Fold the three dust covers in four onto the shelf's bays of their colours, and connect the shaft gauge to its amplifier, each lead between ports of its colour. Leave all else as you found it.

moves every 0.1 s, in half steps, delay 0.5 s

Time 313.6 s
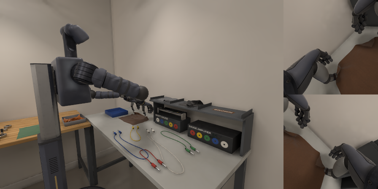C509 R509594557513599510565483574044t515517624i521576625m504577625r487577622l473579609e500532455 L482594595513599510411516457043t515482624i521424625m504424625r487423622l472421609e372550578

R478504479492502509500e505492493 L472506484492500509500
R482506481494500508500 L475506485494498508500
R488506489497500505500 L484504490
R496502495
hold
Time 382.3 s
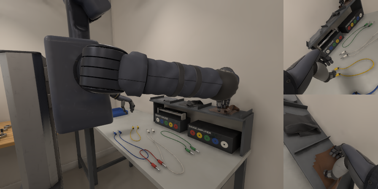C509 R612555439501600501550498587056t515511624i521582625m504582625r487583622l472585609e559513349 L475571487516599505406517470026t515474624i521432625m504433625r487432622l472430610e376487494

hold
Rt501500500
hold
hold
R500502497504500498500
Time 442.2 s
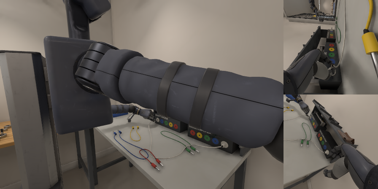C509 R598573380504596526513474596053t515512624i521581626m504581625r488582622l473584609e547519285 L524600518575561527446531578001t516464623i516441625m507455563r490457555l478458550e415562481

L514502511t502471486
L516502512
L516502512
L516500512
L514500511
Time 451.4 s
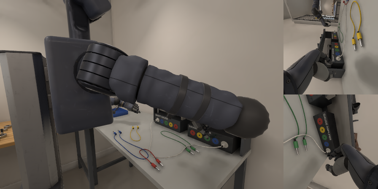C509 R579582409545581463563501578010t515529624i515565626m506544574r490540566l479539560e557531331 L490586533574561527446531578012t515472625i515433625m506456574r490459566l479461560e390551484

R483524533491520492500
R480528530491518492500
R480532527490516490500
R484536523488514492500
R486538523490510493500
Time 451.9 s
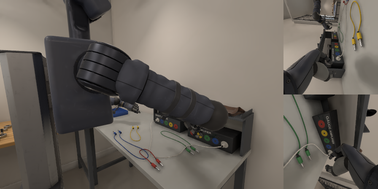C509 R575587420540574447579501561012t515528624i515565626m506544574r490540566l479539560e550537354 L490586533574561527446531578012t515472625i515433625m506456574r490459566l479461560e390551484

R489540523491508495500
R489534520493508496500
R493520510
R497506503499500499500
R501500499
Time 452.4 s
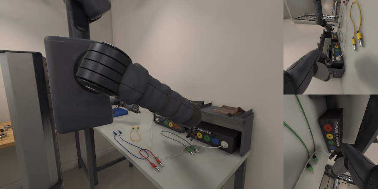C509 R570596427536566434588500548012t515528624i515565626m506544574r490540566l479539560e538542371 L490586533575561527446531578012t515472625i515433625m506456574r490459566l479461560e390551484

hold
hold
hold
R501506499
R503514497
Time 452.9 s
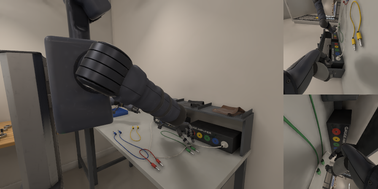C509 R568601431535561429590500544012t515528624i515565626m506544574r490540566l479539560e532544378 L490586533575561527446531578012t515472625i515433625m506456574r490459566l479461560e390551484

R501518496
R500520494
R500520492
R501520493
R501518496e496500504
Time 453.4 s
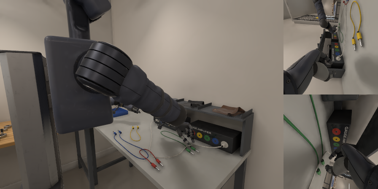C509 R568602430535561429590500544012t515528624i515565626m506544574r490540566l479539560e532544377 L490586533575561527446531578012t515472625i515433625m506456574r490459566l479461560e390551484

R501516499
hold
R500504500
hold
hold
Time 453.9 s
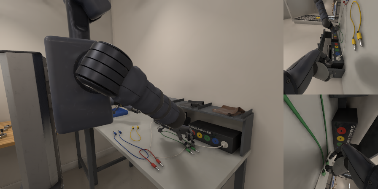C509 R569607429535561429590500544012t515528624i515565626m506544574r490540566l479539560e530546377 L490586532575561527446531578012t515472625i515433625m506456574r490459566l479461560e390551484

Rt501505500i501494500
hold
Ri501493500
Rt500504500i501492499
Rt500504500i501491499
Rt500504500i501491499
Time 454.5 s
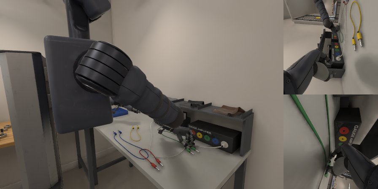C509 R569609429535561429590500544011t514528624i515565626m506544574r490540566l479539560e530546378 L490586532575561527446531578012t515472625i515433625m506456574r490459566l479461560e390551484

Rt501506498i502490497
Rt502520493i504476491m500500498r500500497l500500498
Rt504532486i507465482m500500497
Rt505535483i507462479m500500497r500500497l501500497
Rt505530485m500500497r500500497
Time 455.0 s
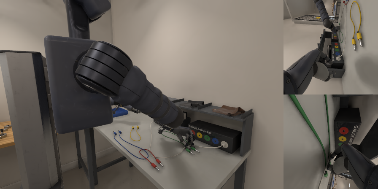C509 R569609429535561429590499544003t515533625i515559627m506544574r490540566l479539560e530546378 L490586532575561527446531578012t515472625i515433625m506456574r490459566l479461560e390551484

Rt507530485m500500497
Rt507526488i506471484m500500498l500500499
Rt505510496i502488494m500500502r500500501l500500501
Rt504493501i499507499m500500502r500501503l500500502
Rt504488502i499513500m500500502r499501503l500500503
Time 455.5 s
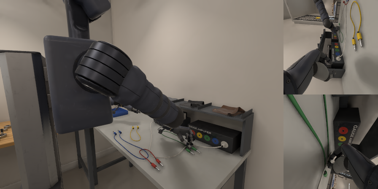C509 R569609429535561429590499544000t512539623i517553626m506544571r490540563l479539557e530546378 L490586532575561527446531578012t515472625i515433625m506456574r490459566l479461560e390551484

Rt503487501i498514500m500500502r500500502
Rt501491501i498513501m500500502r500500502
Rt501496500i499509500m500500502
Ri500505500m500500502r500500501
Rt502503500i501501500
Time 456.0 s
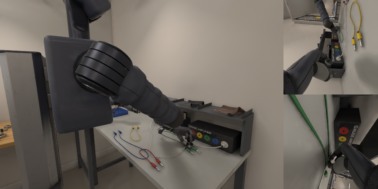C509 R569609429535561429590500544000t514536623i516556624m506544571r490541564l479539558e530546378 L490586532575561527446531578012t515472625i515433625m506456574r490459566l479461560e390551484

Rt502512498i502490499m500500499r500500499l500500499
Rt503524493i503477494m500500497r500500497l500500497
Rt504532487i505467488m500500497
Rt503521491i504478491m500500497r500500497
Rt502511496i502489496m500500497r500500497l501501498
